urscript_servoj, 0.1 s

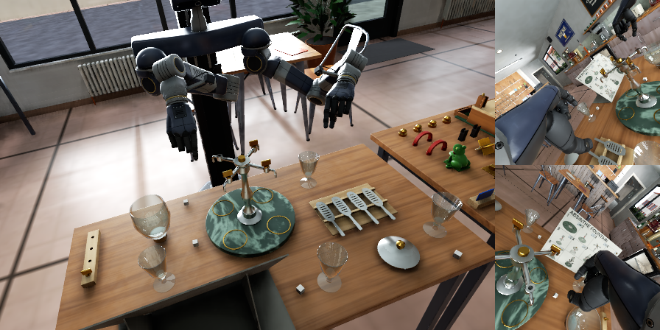R joints -49 89 58 91 -65 -88 -32, 576 -148 302, 8 -1 -100, 100 -5 8, 13, tips 15 27 124, 15 67 126, 6 44 74, -10 40 66, -21 39 60. L joints 56 64 -41 83 91 -74 -35, 578 271 282, 36 -36 -86, -61 61 -50, 48, tips 15 -4 124, 15 -89 125, 6 -43 74, -10 -40 66, -21 -39 59. Torso joints 456. Base. Camera 1288 -164 765, -78 18 -61, 30 95 -10
servoj([-0.8478, 1.5505, 1.0050, 1.5833, -1.1275, -1.5283, -0.5555]) # right
rq_move(221) # right
set_thumb([0.015, 0.027, 0.124]) # right
set_index([0.015, 0.067, 0.126]) # right
set_middle([0.006, 0.044, 0.074]) # right
set_ring([-0.010, 0.040, 0.066]) # right
set_little([-0.021, 0.039, 0.060]) # right
servoj([0.9823, 1.1115, -0.7130, 1.4475, 1.5923, -1.2963, -0.6195]) # left
rq_move(129) # left
set_thumb([0.015, -0.004, 0.124]) # left
set_index([0.015, -0.089, 0.125]) # left
set_middle([0.006, -0.043, 0.074]) # left
set_ring([-0.010, -0.040, 0.066]) # left
set_little([-0.021, -0.039, 0.059]) # left
set_torso([0.456])
set_base([0.000, 0.000, 0.0000])

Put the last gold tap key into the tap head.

servoj([-0.7372, 1.5541, 1.0469, 1.5833, -1.0581, -1.5356, -0.6628]) # right
rq_move(222) # right
set_index([0.015, 0.066, 0.125]) # right
set_ring([-0.010, 0.040, 0.065]) # right
servoj([0.9849, 1.0990, -0.7174, 1.4493, 1.5883, -1.2923, -0.6300]) # left
set_little([-0.021, -0.039, 0.060]) # left
set_torso([0.460])
